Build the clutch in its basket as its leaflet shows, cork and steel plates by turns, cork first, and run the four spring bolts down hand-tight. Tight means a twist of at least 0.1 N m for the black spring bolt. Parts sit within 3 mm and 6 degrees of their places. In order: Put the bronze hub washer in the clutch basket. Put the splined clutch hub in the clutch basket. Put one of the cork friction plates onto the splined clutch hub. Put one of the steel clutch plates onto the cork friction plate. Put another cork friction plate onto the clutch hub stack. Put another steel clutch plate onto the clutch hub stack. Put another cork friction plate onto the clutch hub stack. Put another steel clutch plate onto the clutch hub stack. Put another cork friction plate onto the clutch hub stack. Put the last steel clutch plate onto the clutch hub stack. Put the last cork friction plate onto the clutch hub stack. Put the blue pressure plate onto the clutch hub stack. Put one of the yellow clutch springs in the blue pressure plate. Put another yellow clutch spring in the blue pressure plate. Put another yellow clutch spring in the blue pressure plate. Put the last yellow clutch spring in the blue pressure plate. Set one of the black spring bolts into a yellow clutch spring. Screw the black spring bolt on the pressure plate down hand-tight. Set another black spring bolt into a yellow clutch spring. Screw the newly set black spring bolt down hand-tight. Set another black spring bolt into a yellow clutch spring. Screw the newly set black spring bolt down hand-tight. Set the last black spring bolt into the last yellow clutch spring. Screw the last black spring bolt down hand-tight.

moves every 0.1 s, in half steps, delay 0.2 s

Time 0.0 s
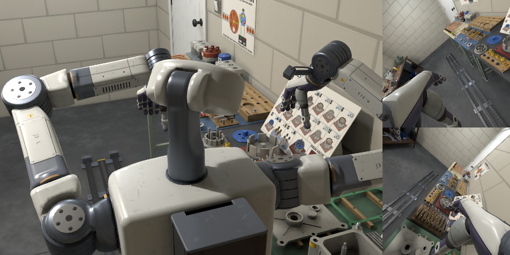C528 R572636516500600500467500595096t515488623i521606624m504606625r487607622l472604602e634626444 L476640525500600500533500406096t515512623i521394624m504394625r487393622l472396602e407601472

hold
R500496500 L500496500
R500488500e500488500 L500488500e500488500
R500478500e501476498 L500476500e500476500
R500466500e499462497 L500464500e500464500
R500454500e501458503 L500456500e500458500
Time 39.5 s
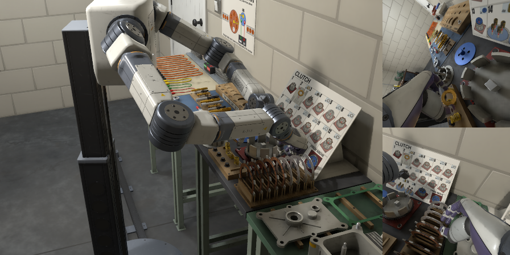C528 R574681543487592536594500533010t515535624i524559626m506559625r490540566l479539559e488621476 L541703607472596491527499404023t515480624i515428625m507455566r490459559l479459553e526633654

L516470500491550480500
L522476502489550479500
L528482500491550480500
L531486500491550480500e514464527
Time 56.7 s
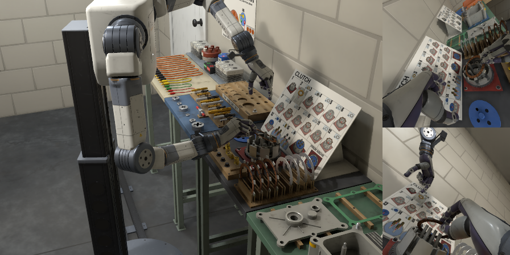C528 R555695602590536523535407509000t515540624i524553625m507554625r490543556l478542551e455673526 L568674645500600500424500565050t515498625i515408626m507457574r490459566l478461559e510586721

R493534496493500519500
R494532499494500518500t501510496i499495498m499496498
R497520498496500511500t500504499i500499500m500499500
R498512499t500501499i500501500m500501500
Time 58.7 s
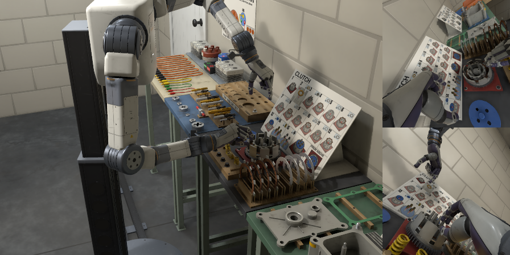C528 R551702600583553520551415515010t515534624i524559625m507559626r490540563l478539558e447673527 L568674645500600500424500565050t515498625i515408626m507457574r490459566l478461559e510586721

hold
R498492496
R492478490501500503500
R498470480498500511500
R510470471493500519500
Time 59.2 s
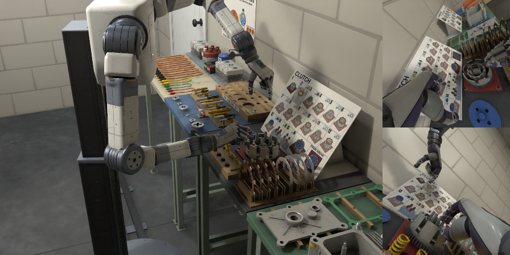C528 R551702600583553520551415515010t515534625i524559625m507559626r490540566l478539559e447673527 L568674645500600500424500565050t515498625i515408626m507457574r490459566l478461559e510586721

R521474464492498525500
R525474461492498525500
R523478465494498522500
R523480469495498520500e536494456
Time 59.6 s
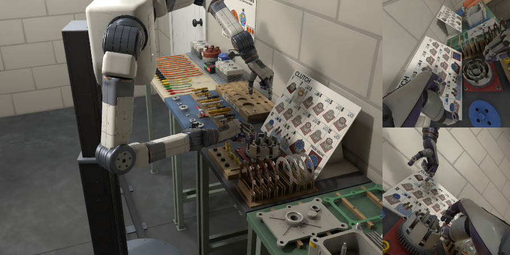C528 R552697595576563518560422517010t515534625i524559625m507559626r490540566l478539559e440672528 L568674645501600500424500565050t515498625i515408626m507457574r490459566l478461559e510586721

R523486469494498522500e562486427
R524488468493498524500
R530486457491498532500
R540480445489496542500
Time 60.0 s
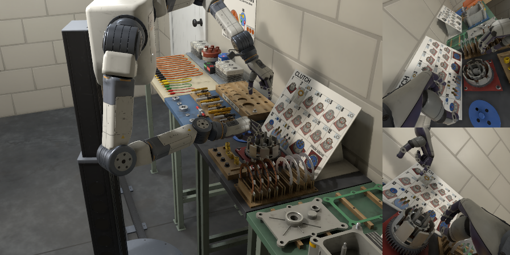C528 R556693589566574517571432521010t515534625i524559625m507559626r490540566l478539559e444671522 L568674645501600500424500565050t515498625i515408626m507457574r490459566l478461559e510586722

R548478435486496550500
R550480432485496552500
R549482434485496552500
R549482434486496550500
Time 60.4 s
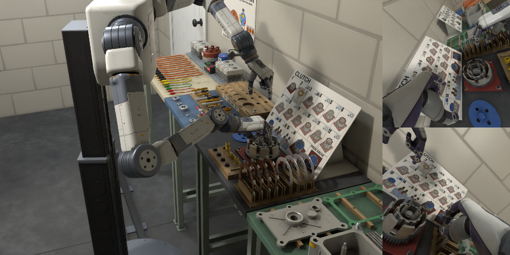C528 R563690578544589511585454527010t515534625i524559625m507559626r490540566l478539559e466662503 L568674645501600500424500565050t515498625i515408626m507457574r490459566l478461559e510586721

R549486434487496546500
R548492435490498541500
R539504446494498526500
R527514458496500514500
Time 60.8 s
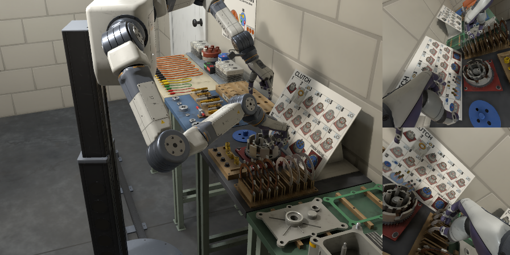C528 R572687564513599503594487532010t515534625i524559625m507559626r490540566l478539559e485648494 L568674645500600500424500565050t515498625i515408626m507457574r490459566l478461559e510586721

R514514476500500504500
R506506490
hold
hold
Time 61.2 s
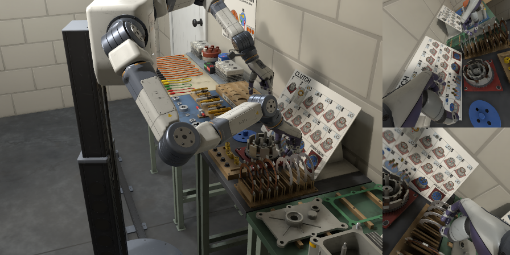C528 R577689555500600500595500533010t515534625i524559625m507559626r490540566l478539559e491644493 L568674645500600500424500565050t515498625i515408626m507457574r490459566l478461559e510586721

hold
R499506502
R499514502
R498522503
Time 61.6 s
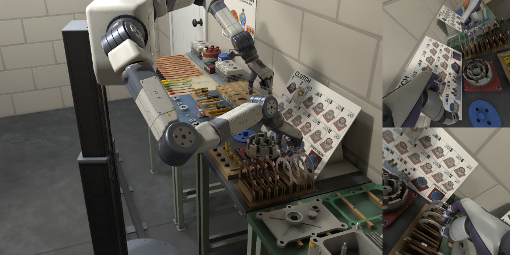C528 R577689555500600500595500533010t515534625i524559625m507559626r490540566l478539559e491644493 L568674645500600500424500565050t515498625i515408626m507457574r490459566l478461559e510586721

R499526502t500506500i500495500m500494500
R499526502
R500522500t500506500i500494500m500494500
R500512500t500504499i500495499
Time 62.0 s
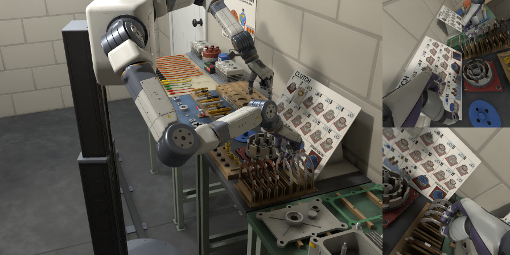C528 R577693556500600500595500533005t515537625i524557626m507557626r490540566l478539559e490645494 L568674645500600500424500565050t515498625i515408626m507457574r490459566l478461559e510586721

Rt501507498i499497499m499496498
R500502500t501513496i499496498m499494497r500500497l501500498
Rt502516494i498494497m499493496
Rr500500497l501500497
R500490500t502515494i498493497m499492496r500500497
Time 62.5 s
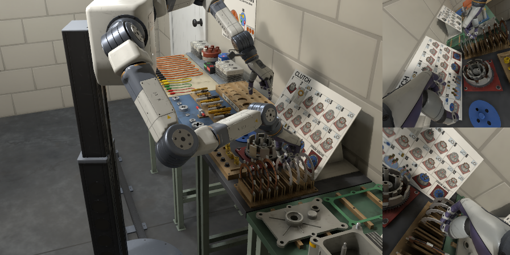C528 R577696556500600500595500533000t515541625i524554625m506553626r490540564l479539558e490646495 L568674645500600500424500565050t515498625i515408626m507457574r490459566l478461559e510586721

R500470500l501500498
R499446506r500500497l500500498
R494430518
R485422540i499493498r500501497l500500498
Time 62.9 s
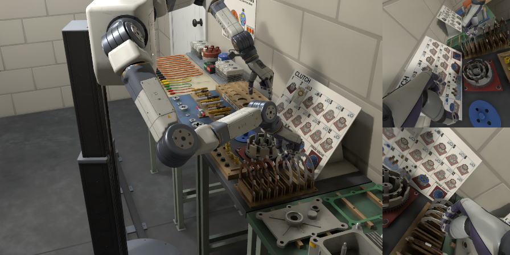C528 R577692556500600500595500533000t515541624i523554625m506553626r490540561l479540555e490645494 L568674645500600500424500565050t515498625i515408626m507457574r490459566l478461559e510586721

R476424567502500497500e527496516
R469436584505500484500r500501498l500501498e513510522
R463452585509500468500e487526518
R461466577515500455500
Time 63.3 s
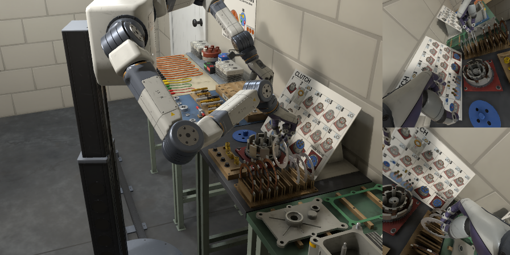C528 R574678565502600501595497533000t515541624i524554626m506553626r490541558l479540553e494643495 L568674645500600500424500565050t515498625i515408626m507457574r490459566l478461559e510586721

R460474571518500450500t501514495r500501499l500501499
R460482567520500447500
R460492567520500447500
R463502562520500447500r499501499l500501499
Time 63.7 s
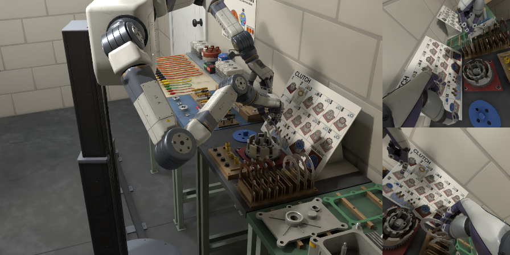C528 R568671580532594510589467530000t515541624i524553626m506553626r490542557l478541552e488651499 L568674645500600500424500565050t515498625i515408626m507457574r490459566l478461559e510586722

R465512558518500446500
R469518549516500449500
R476522537513500459500
R483522525511500467500e395540582
